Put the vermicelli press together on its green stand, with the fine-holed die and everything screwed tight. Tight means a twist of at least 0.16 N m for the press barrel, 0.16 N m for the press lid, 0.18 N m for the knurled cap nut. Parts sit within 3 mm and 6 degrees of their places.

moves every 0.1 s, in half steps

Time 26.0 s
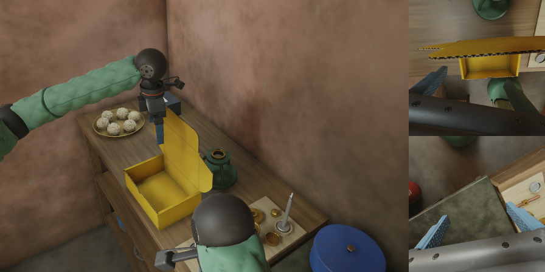C536 R507644320500600499467501594110e532641208 L465641446499600500532500405110e350637450

R499498497 L499496497
B502499503
B506498510
B511496519
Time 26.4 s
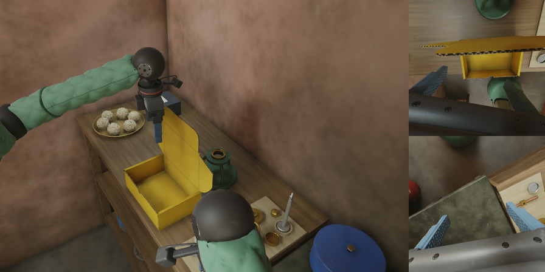C536 R507644323500600499465501594110e533641210 L462641448499600500534500406110e349637450

B517495529
B522493537
L498498499 B526492544
B529491550
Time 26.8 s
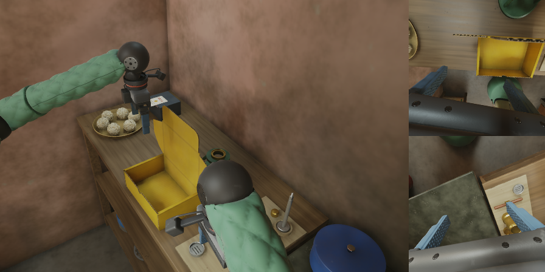C536 R509644341500600499454501589110e547641230 L449641460499600500545500411110e337637448

B532490554
B533490557
B534490558
B534490558
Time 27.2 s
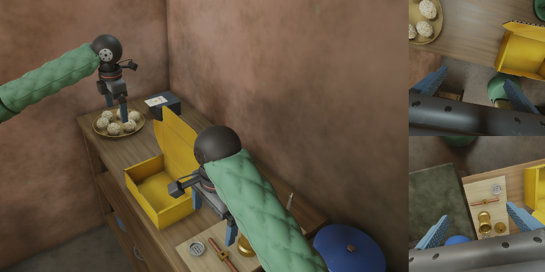C536 R506644366500600499439501580110e563641263 L427641473499600500560500420110e319637442

B533490556
R498496496 B530491551
B526492543
B522493538
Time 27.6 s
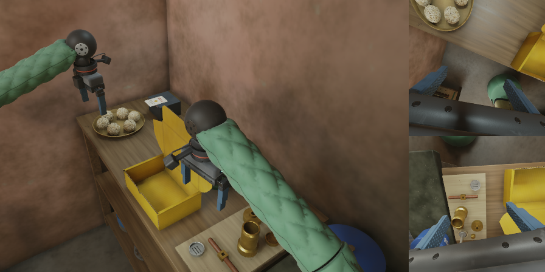C536 R501644387500600499428501570110e573641295 L407641481499600500571500430110e303637434

B516495528
B512496520
B506498510
hold
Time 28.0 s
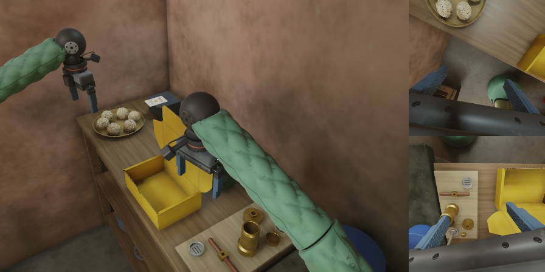C536 R498644394500600499425501566110e575641308 L399641483499600500574500433110e298637430

hold
hold
hold
R507482497500496500500e507470497
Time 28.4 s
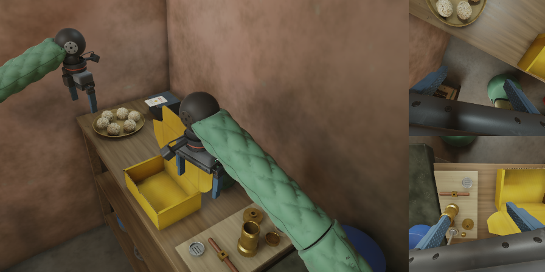C536 R498643394500600499424501566110e575641309 L399641483499600500574500433110e298637430

R516468496500486500500e515436486
R544472496500462500500e532410458
R569486494502436501500e539388435
R583504493502422501500e535430433 Le510510506
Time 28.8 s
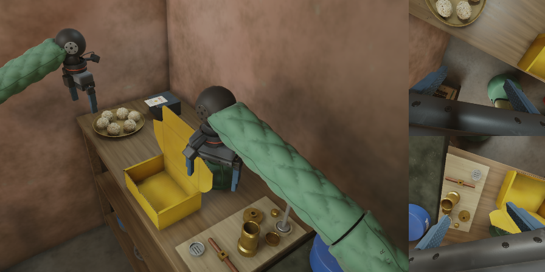C536 R510640393501600500406501535110e582622298 L399641483499600500574500433110e298638430

R586514496502414501500e527488446
R583532493500412500500e519526460
R581542492500412500480e517536464 Le509510505
R579542493500412500500
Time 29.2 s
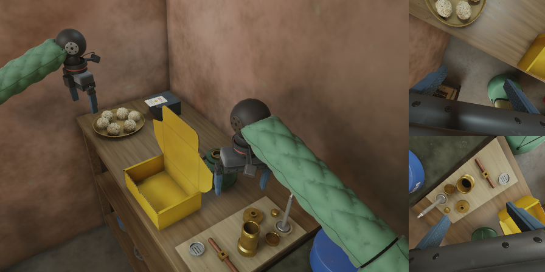C536 R528647392500600500405500469100e588623286 L400641483499600500574500433110e298638430

R580544491501408498500
R572556489501410498484
R568560491500410500500e510538467
R562566493500408500488e507532472 Le512510507
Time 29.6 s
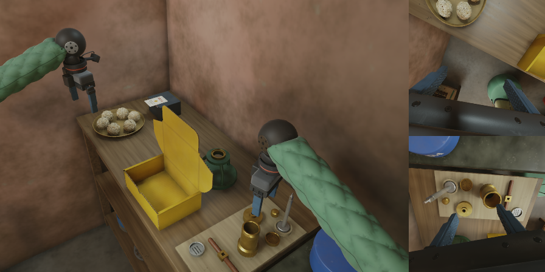C536 R544660390500600500446500416064e591630277 L399641483499600500574500433110e297636430

R555574493501404498500e506536474
R548578494501406498500e504540477
R534576494502412501500e501536487
R522568494500424500500e499532495
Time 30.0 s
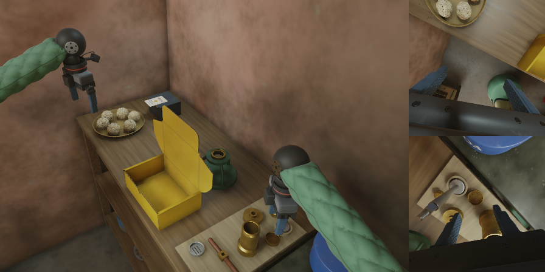C536 R553678389499600500513500401062e592637270 L399641483499600500574500433110e298637430

R511552497501444498500e497526501
R503530499503466499500
R499514497500486500500
hold
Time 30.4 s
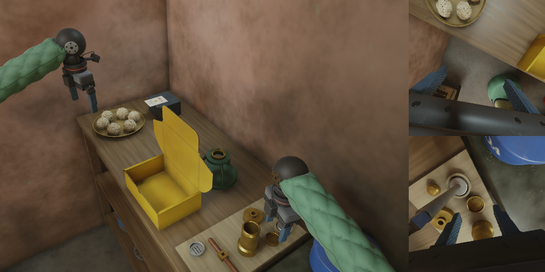C536 R554684389500600500534500406062e592641269 L399641483499600500574500433110e298637430

R499496497500500500500
hold
R500504500
R499522502
R498536503502500501496
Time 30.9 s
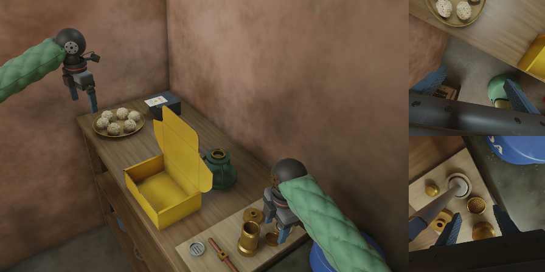C536 R554688390500600500534500406062e592642270 L399641483499600500574500433110e298637430

R498544503
R500540500501500498500
R499530497
R499512497
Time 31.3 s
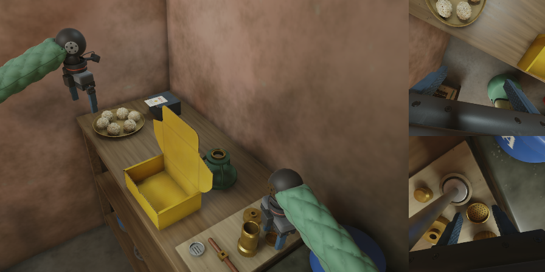C536 R554696390500600501534501406058e591646270 L400641483499600500574500433110e298637430

hold
hold
R501498498500500500460
R501498498500500500460
R499498497500500500460
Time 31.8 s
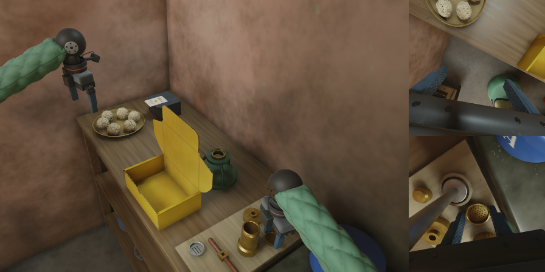C536 R554696390500600501534500406043e591647270 L399641483499600500574500433110e298637430

R499496497500500500490
R499496497500500500490
R499496497502500501490
hold
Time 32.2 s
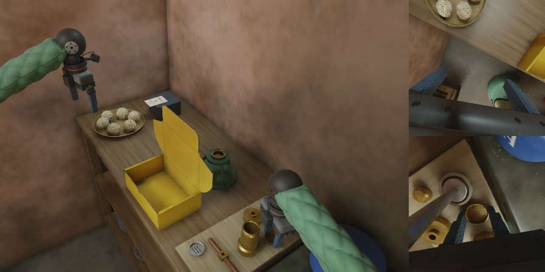C536 R554696390500600501534501406042e591647269 L399641483499600500574500433110e298637430

R502498497500500500500
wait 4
R499496497
R499494497
hold
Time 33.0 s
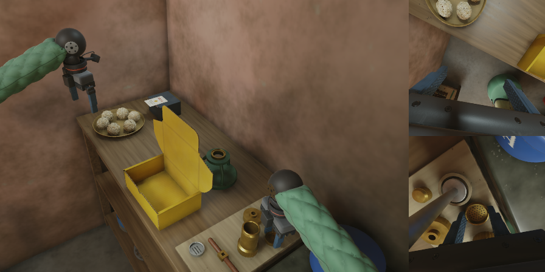C536 R554696390500600501534501406042e591647269 L399641483499600500574500433110e298637430

hold
hold
R499478497
R498458499
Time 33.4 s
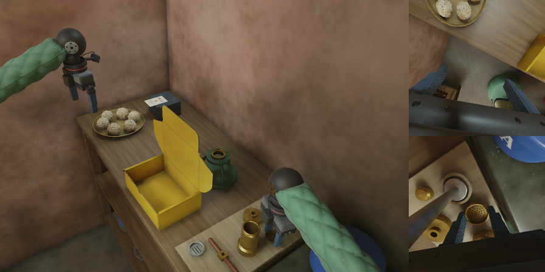C536 R554693390500600501534501406042e591646269 L400641483499600500574500433110e298637430

R496438511e497472524
R488422528e491464546
R475420555e480466572
R460430579e469470595
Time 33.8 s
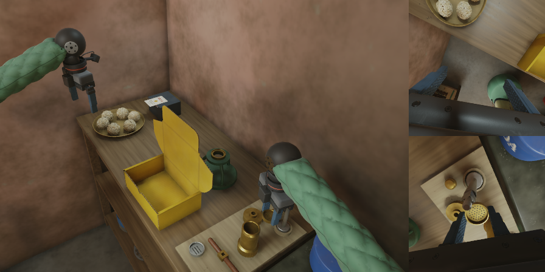C536 R550677400500600501534501406042e590638278 L399641483499600500574500433110e298637430

R450438591e458474610
R445448597e448476618
R442456598e443476615
R443466596e437484609 Le512508507
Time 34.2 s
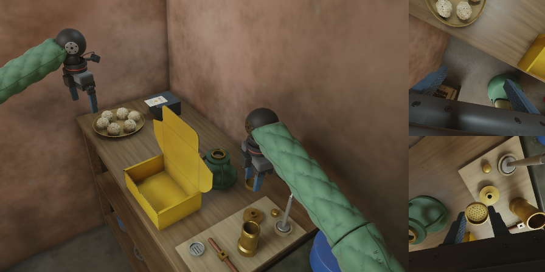C536 R538667422500600500534500406042e581632301 L400642483499600500574500433110e298638430

R441470600e428484613
R441476600e422486607
R440486604e412490608 Le512510507
R442492605e406486607
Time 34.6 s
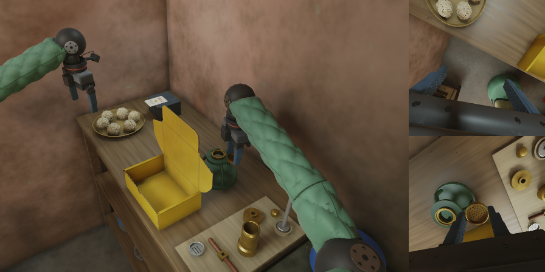C536 R525663446500600500534500406042e565627323 L399641483499600500574500433110e298636430

R448504592
R457508572
R473516545
R484520523 L501494494
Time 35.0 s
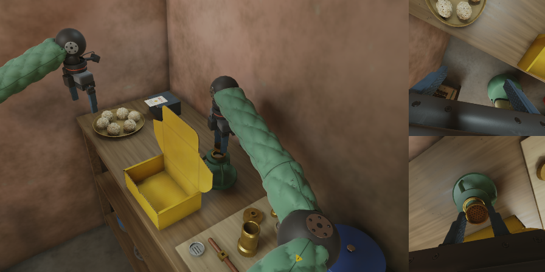C536 R517666460500600500534500406042e551626338 L399641483499600500574500433110e298637430

R494514506
hold
hold
hold
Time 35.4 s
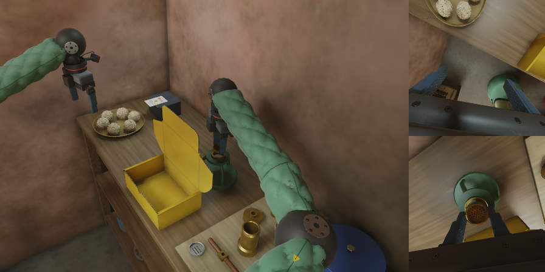C536 R516668461500600501534501406042e550627339 L399641483499600500574500433110e298637430

R500506500
R500516500
R498516499
R499512497
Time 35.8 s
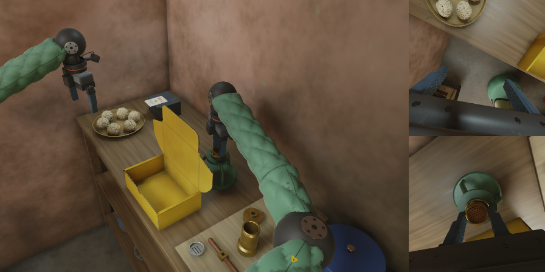C536 R516671462500600501534501406042e550629339 L399641483499600500574500433110e298637430

R498510496
R498506496
hold
R499498497
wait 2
R499498497500500500514
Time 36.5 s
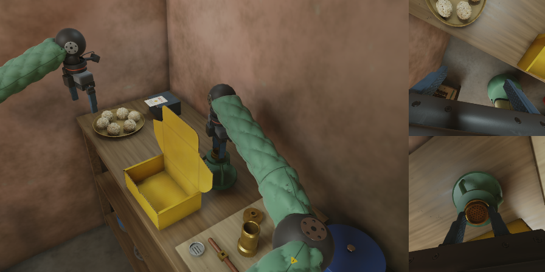C536 R516673461500600501534501406042e549630339 L399641483499600500574500433110e298637430

hold
hold
hold
R501488494
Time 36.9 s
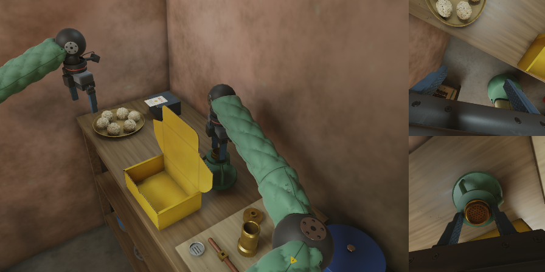C536 R516673462500600500534500406056e549631339 L399641483499600500574500433110e298637430

R502470489
R506456471500494500508
R514452441500486500500e533486471
R523456411500480500508e557488448
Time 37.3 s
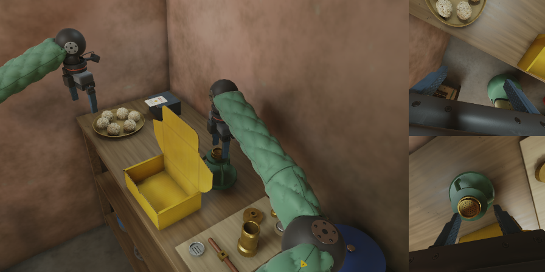C536 R517666455500600501539500408064e555627334 L399641483499600500574500433110e298637430

R530464387499474502500e569500431
R531474377499472502500e574504418
R533482371499470502500 Le510508506
R531486370499470502500e566516409
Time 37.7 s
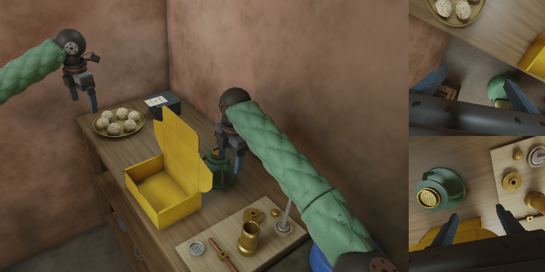C536 R524660429500600501557501418072e573626314 L400641483499600500574500433110e298638430

R532488372499470502500e558518411
R532504372497470501500e552524408
R533510371497470501500e551522398
R531518381497472501500e543520404 Le512510507
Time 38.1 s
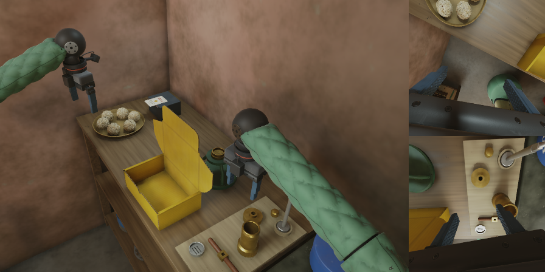C536 R530660401500600501574501433072e586630290 L399641483499600500574500433110e297636430

R528524394500476500500
R522528420500480500500
R515526451497486501500
R505522475497492501500
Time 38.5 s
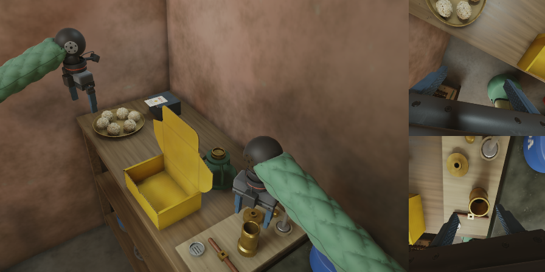C536 R535666384500600501583501445072e592633273 L399641483499600500574500433110e298637430

hold
hold
hold
hold
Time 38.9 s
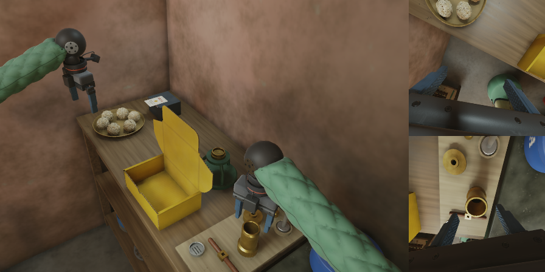C536 R535668383500600500584500446072e592634272 L399641483499600500574500433110e298637430

R501516498
R502536501500500500494
R503550499
R501558498
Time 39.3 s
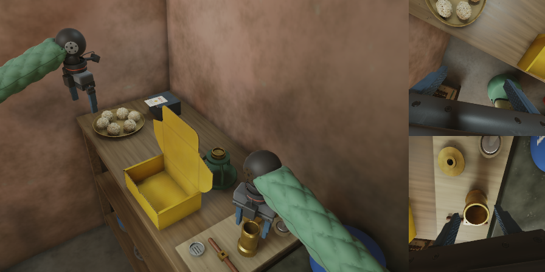C536 R535677383500600500584500446066e592638272 L399641483499600500574500433110e298637430

R499558497
R499550497e496524502
R499536497
R499522497
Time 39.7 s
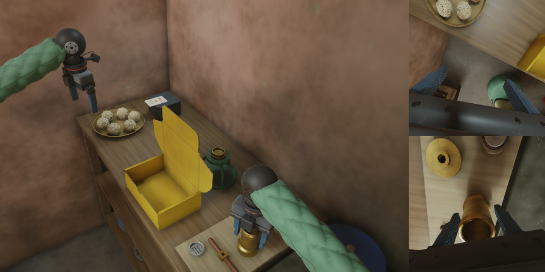C536 R535687383499600500584500446066e592643271 L399641483499600500574500433110e298637430

hold
R501500498
R501498498500500500460
R499498497500500500460
R499496497502500501460
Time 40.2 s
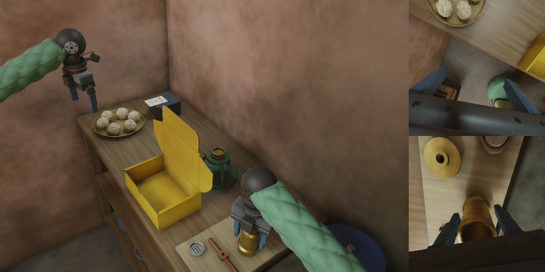C536 R535688383500600500584500446065e591644271 L399641483499600500574500433110e298637430

R499496497502500501460
R500498496500500500460
R499498497500500500490
R501498498500500500490
R501498498500500500490
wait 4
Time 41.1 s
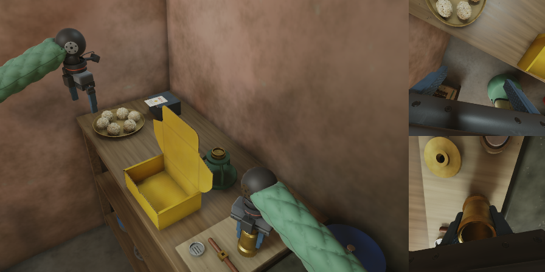C536 R535688383499600500584500446049e591644271 L399641483499600500574500433110e298637430

R499478502
R497458510500496500500
R490438536501488498500
R480428565501482498500
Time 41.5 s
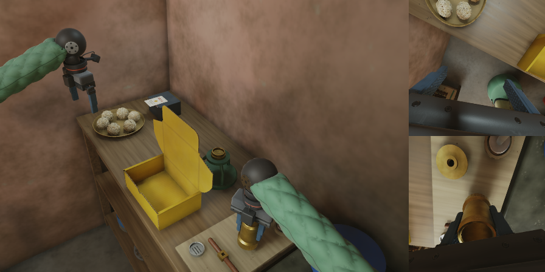C536 R535681387500600500586500450049e591641275 L400641483499600500574500433110e298637430

R475428590500476500500
R474434603502472501500e458466605
R470442610502472501500e449468609
R466446617503470499500e438466619 Le510506506
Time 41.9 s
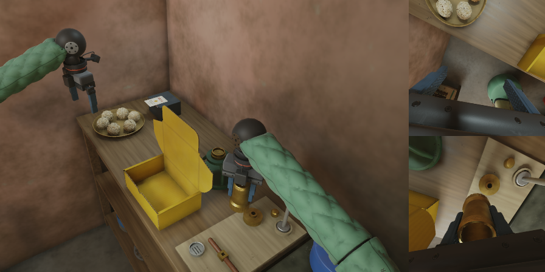C536 R529667411499600500595501468049e582632298 L399641483499600500574500433110e297636430

R465454614501470498500e432468615
R464454618501470498500e422470616
R467454622503472499500e415470612
R469460626503472499500e404470611
